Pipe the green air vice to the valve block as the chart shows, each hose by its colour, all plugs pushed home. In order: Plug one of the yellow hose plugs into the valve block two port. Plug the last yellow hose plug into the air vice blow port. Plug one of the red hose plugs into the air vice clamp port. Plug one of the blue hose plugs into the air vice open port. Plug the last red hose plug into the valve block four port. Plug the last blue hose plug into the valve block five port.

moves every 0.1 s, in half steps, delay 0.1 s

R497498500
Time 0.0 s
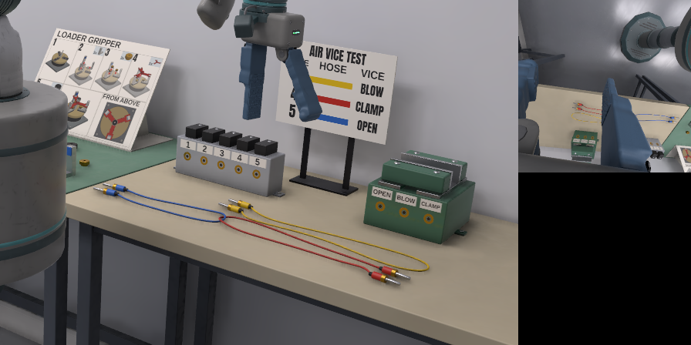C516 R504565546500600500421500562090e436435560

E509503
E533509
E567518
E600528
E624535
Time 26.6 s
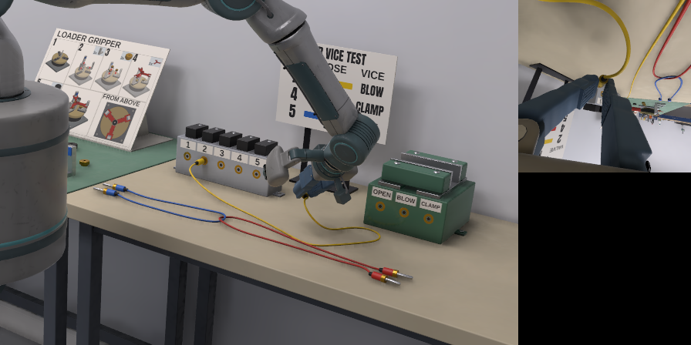C516 R536631666474565571405495469011e489520599

R572498460501540496500
R575496460501542496500
R576498460498542496500
R574498463498540496500
R576498465498540496500
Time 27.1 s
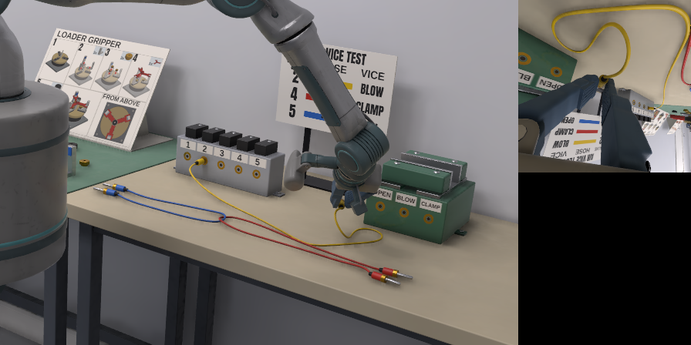C516 R555631656502566575400497505011e490519592

R577500468498540496500
R579502477497540496500
R576506489499538496500
R559508506499528498500
R537508517499516498500
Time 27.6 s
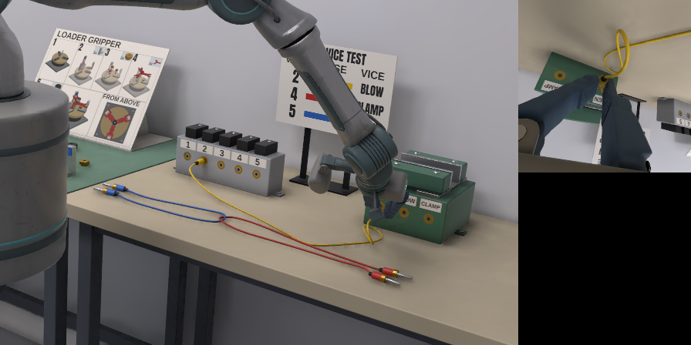C516 R576633650528567569408499538011e491524591

R516502515
R501498506
R497496499
hold
hold
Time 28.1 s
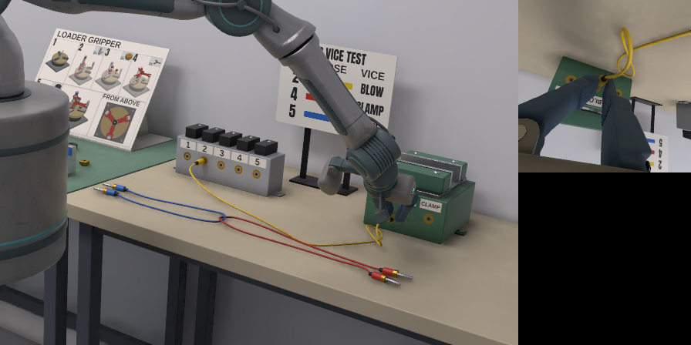C516 R580634653532567568409500542011e491527592

R499500512500504500500
R502504519500506500500
R504504522499506498500
R506500520
R511494526
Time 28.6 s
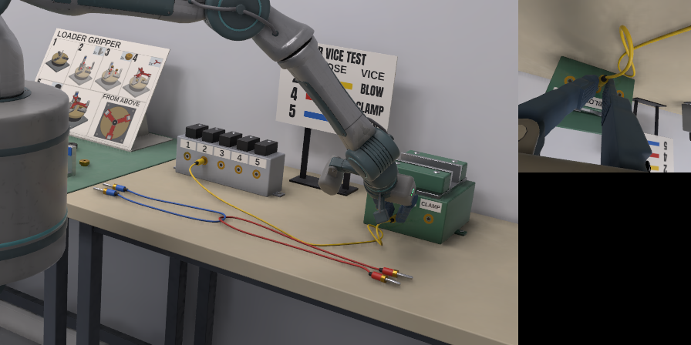C516 R581636656534567566411500546011e490529595

R512494528502500499500
R508496520
hold
hold
hold
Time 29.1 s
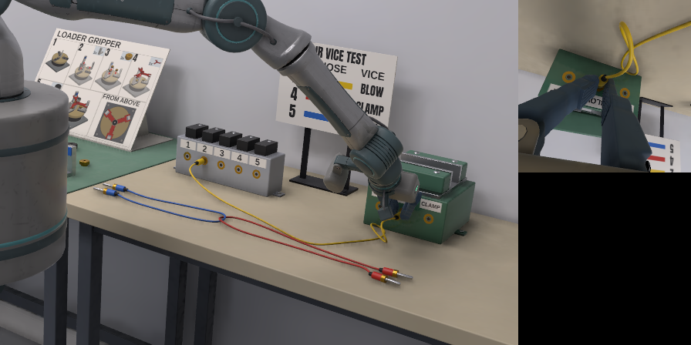C516 R584636660534566566411500546011e489534597

R495496503500500500510
R495496503500500500509
hold
hold
R494496497
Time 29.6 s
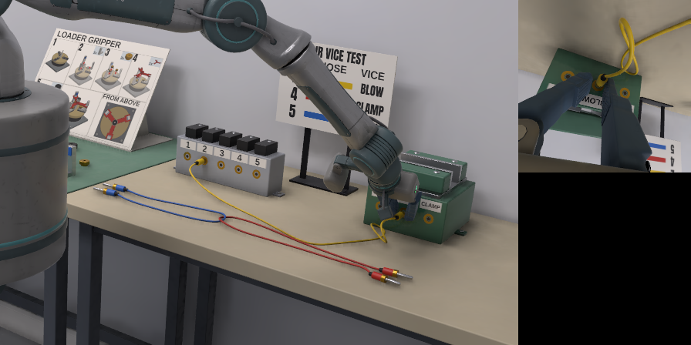C516 R584636661534567566411500546021e489534597

R489508488
R483520480
R484518482
R491506491
hold
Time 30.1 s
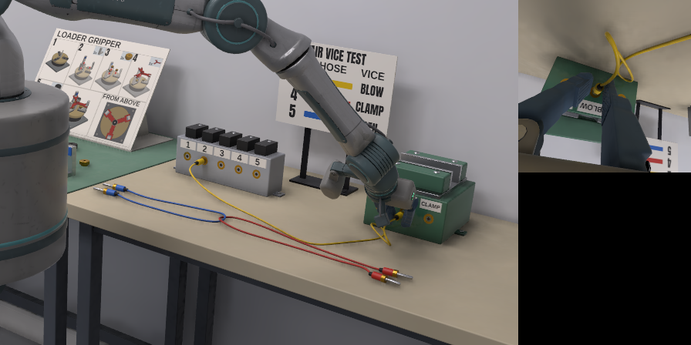C516 R582639658534566567411500546020e489534596

R495500498
hold
R496496500500500500480
hold
hold
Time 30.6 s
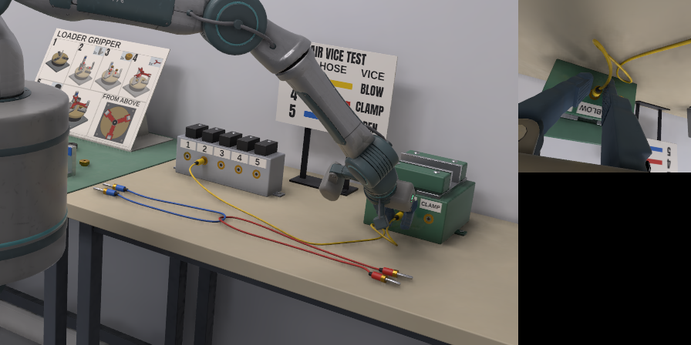C516 R582639658534567566411500546018e489535596

R495496498
hold
hold
R497496506
R502494517
R509492529
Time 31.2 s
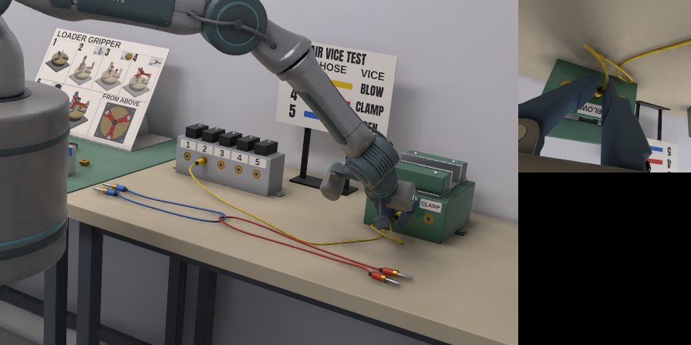C516 R582639658534567566411500546012e489536596

R514490540
R514490543
R507492530501498497500
R502492520
R498494508
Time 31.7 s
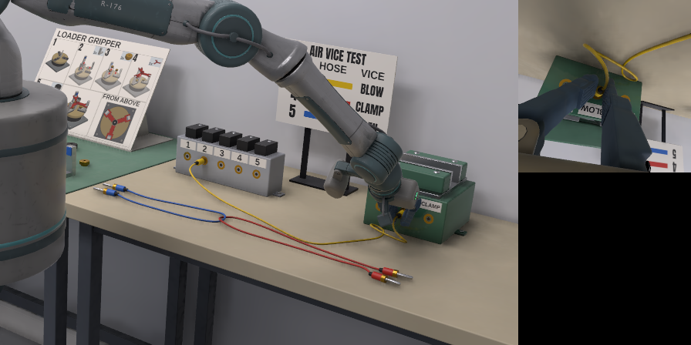C516 R584639661534567566411499546012e488541597

R495496503
R493496504
hold
hold
R492494502
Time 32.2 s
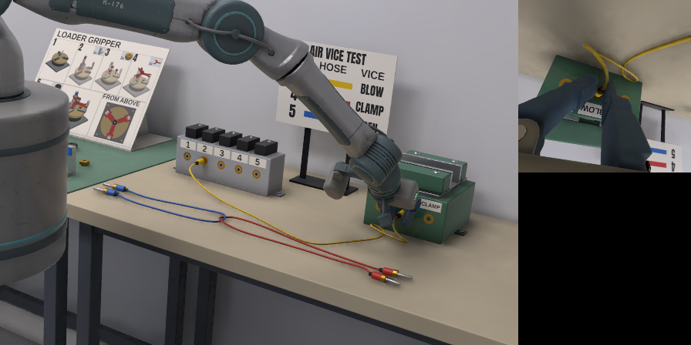C516 R584639661534567566411500546012e489539597

R490494498
hold
hold
R490494498500498500512
hold
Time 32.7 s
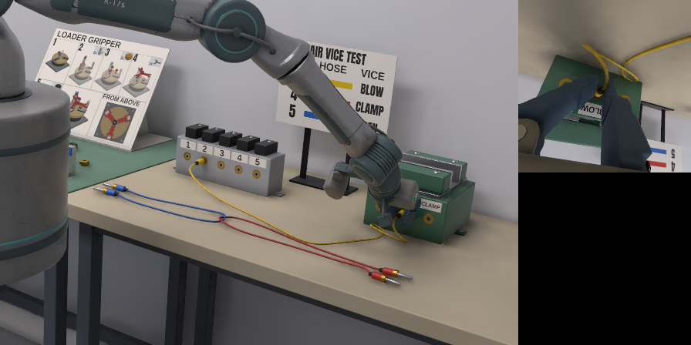C516 R584639661534567566411500546012e489538597

hold
R492494497
R495492498
R488480495
R484462490502502499500
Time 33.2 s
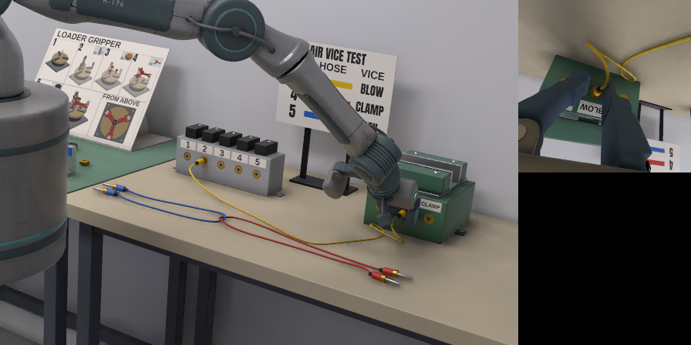C516 R583638660534567566411500545024e489535596

R481452485502506499500
R484452482502512499500
R488458482503524501500
R489466481503534501500
R487472480503538501500
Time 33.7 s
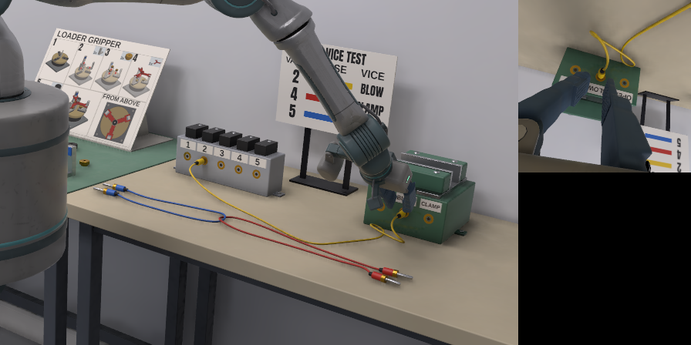C516 R581628656545565562420499559024e489516597

R485474477504540499500
R486478472504540499500
R484482471503540497500
R484484472503540497500
R485486470504542498500
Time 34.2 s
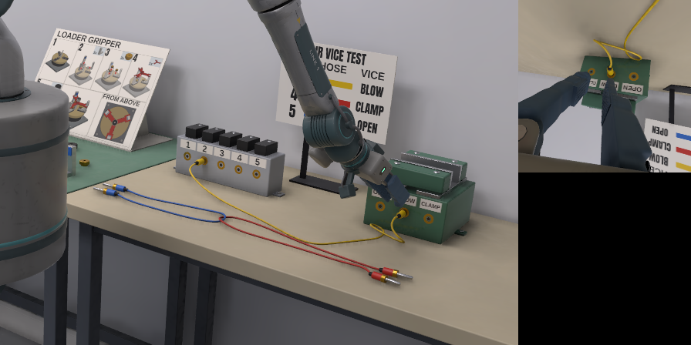C516 R578623649565562544445498584024e485504602

R484486469504542498500
R483488467504540497500
R483488467503540497500
R485488468503542497500
R482488469501542496500
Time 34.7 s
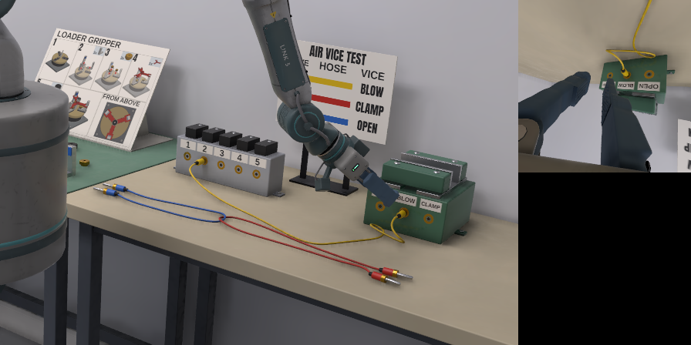C516 R574620640578560520479495598024e481498609

R480488469501542496500
R480488467502542496500
R482488466502542494500
R481488467501540494500
R481490469501540496500
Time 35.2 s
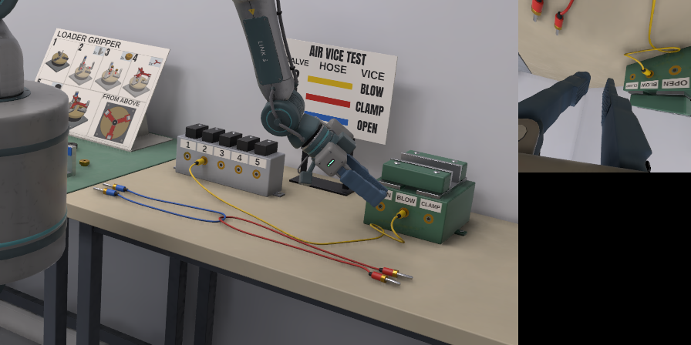C516 R570619632582557491514494599024e478497616

R480488468501542496500
R479488467500542494500
R481488469500540494500
R481488472500538496500
R489492481501524497500
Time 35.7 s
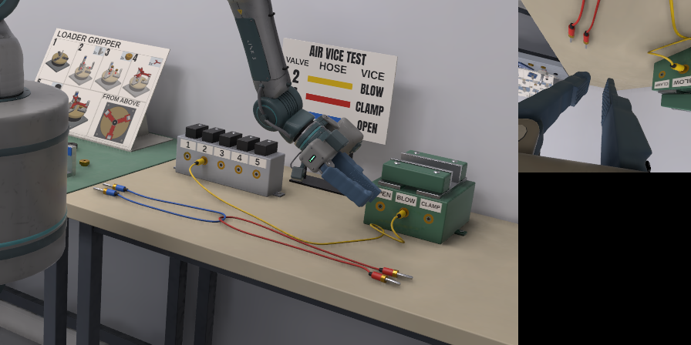C516 R565616624575555464548492588024e475499621

R493494493500510497500
hold
hold
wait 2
R500496500
hold
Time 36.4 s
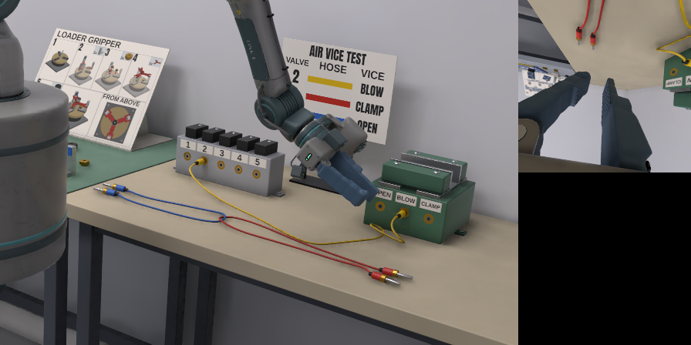C516 R564616623574554461551492585024e475499622

hold
hold
R501508489
R505522478500498500500
R512542460500496500500
R516550452500494497500
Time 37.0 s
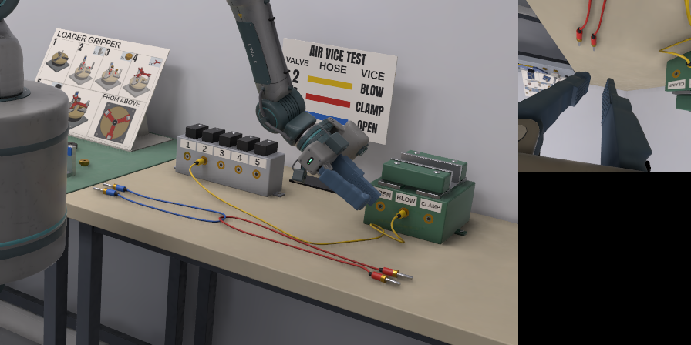C516 R566620620575554461551492586024e477503620

R519560450500494497500
R522558456
R521548469499496498500
R517532480
R508514491
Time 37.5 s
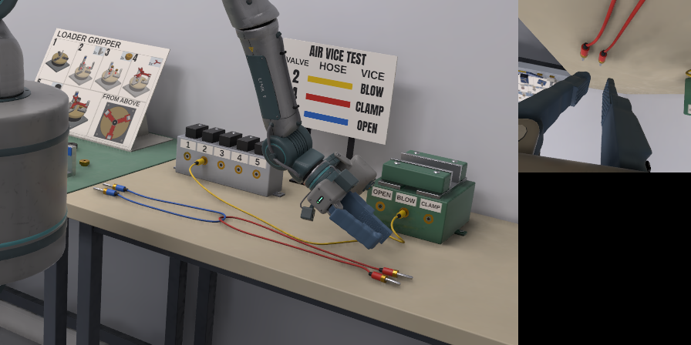C516 R572634609577553464547492588024e483516613

hold
hold
hold
R506506495500500500494
R513516491
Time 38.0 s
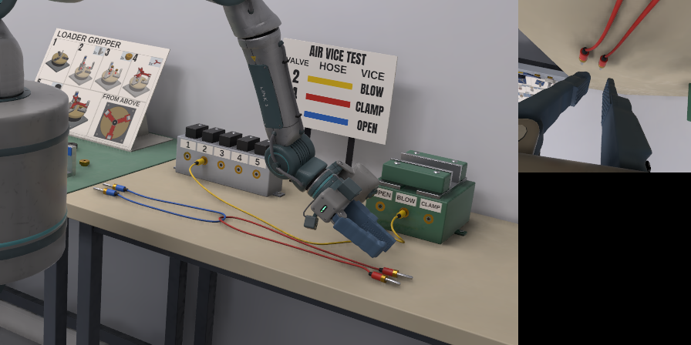C516 R574636609577553464547492588023e483518613

R516522488
R515522489502498499500
R510524493
R504526495
R500520497
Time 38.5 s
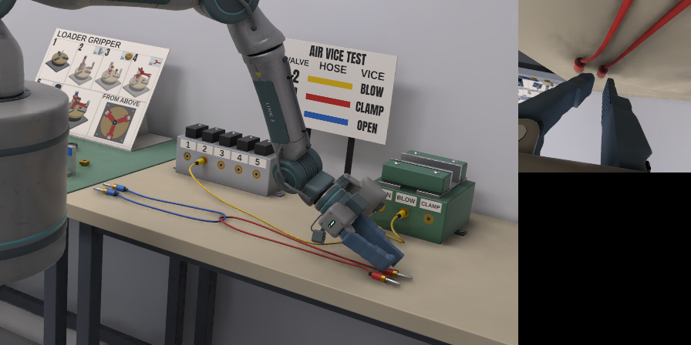C516 R577643606577553465546491588018e485526610

R499514498
hold
hold
R495504496500500500491
hold
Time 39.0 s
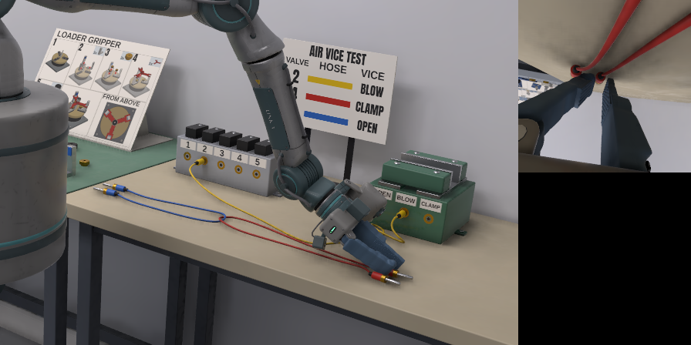C516 R578645607577552464546492588017e485528610

hold
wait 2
R496500498500500500496
hold
hold
R493482500
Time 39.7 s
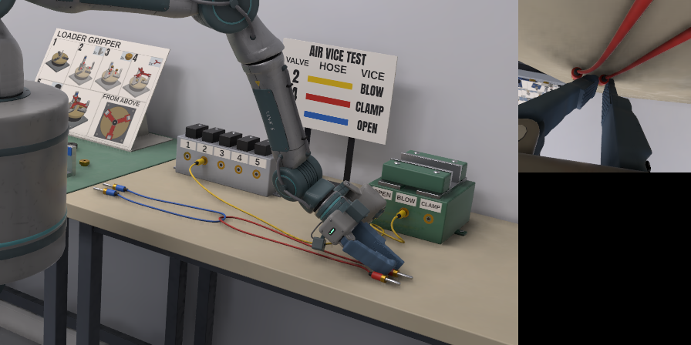C516 R578645606577552465546492588012e485528610

R490464503
R490452507500490500500
R490454510498478501500
R492458513497468502500
R497462518495464503500
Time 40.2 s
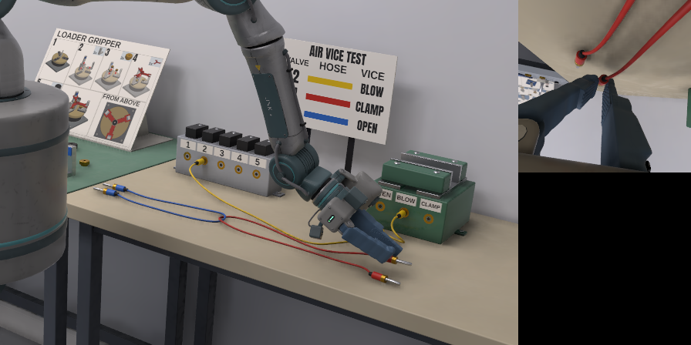C516 R576637608580553473537492593012e485516608

R501470524495460503500
R507476529494460502500
R510484535494460502500
R513488536494460501500
R514492537496460500500
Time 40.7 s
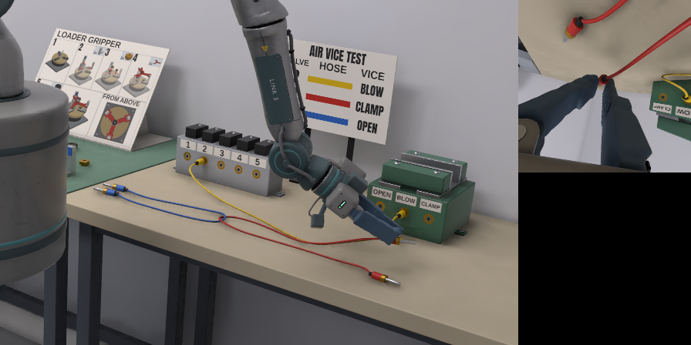C516 R578631616584554499503499600012e486509602

R514494536496460500500
R514496535494460500500
R515496537494460499500
R515498537496460499500
R515498537496460499500
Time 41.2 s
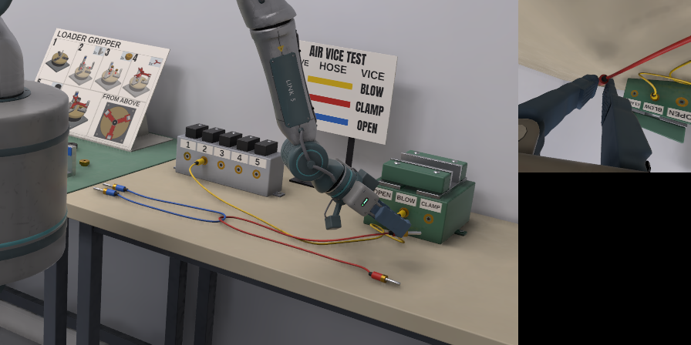C516 R582631625580554525468504595012e489511596

R512498536496460498500
R512498536494460499500
R513498535494458498500
R515498535495460496500
R512502534497460497500
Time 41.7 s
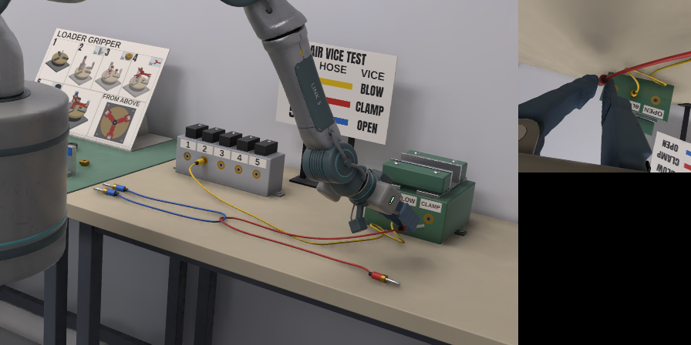C516 R586631635567556549436509577012e491517590

R512502535497460497500
R511502534496460495500
R511504533497462495500
R511506530496472497500
R509506529497482497500
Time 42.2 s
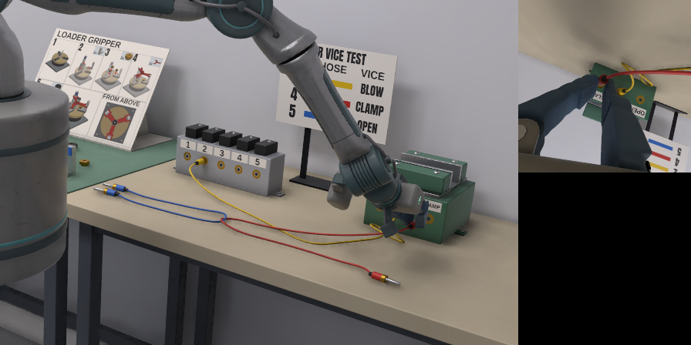C516 R590633644548556568415513550012e491532587

R505500520
hold
R498494499502500499500
hold
hold
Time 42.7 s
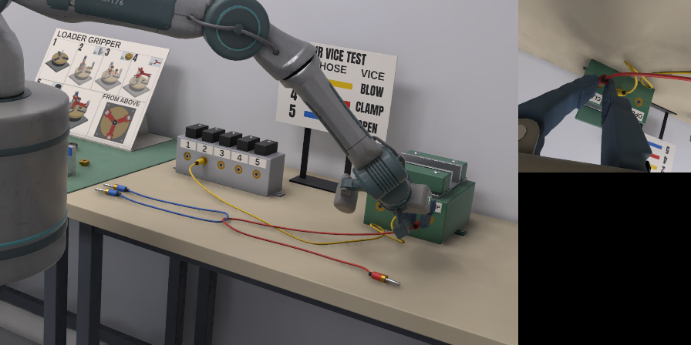C516 R592634647545556570412514546012e491536588

hold
hold
R494496500
R492496500
hold
hold
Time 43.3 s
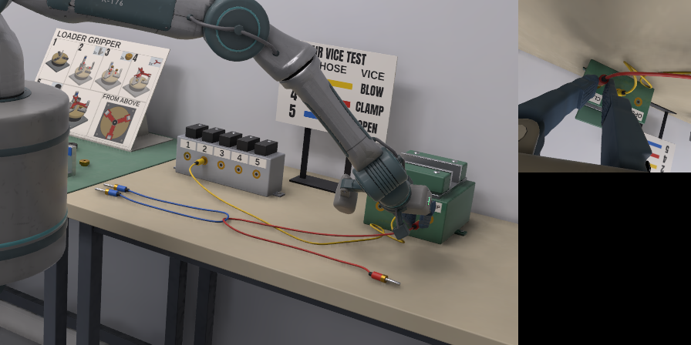C516 R591634647545556570412514546012e491536588

hold
R502496508500498500500
R509498516500494500500
R510500520
R509498518
R510494522
